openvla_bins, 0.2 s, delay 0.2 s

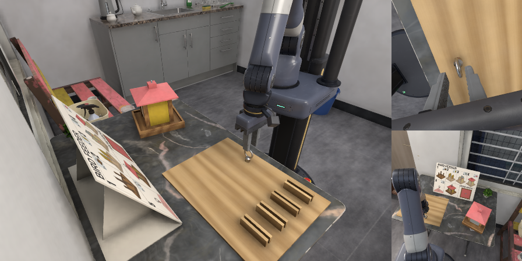R 176 45 747, 3 82 57, -78 38 -50, 28. Base. Camera 545, -4 -82 -57

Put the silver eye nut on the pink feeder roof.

128 131 130 128 128 128 66 128 128 128
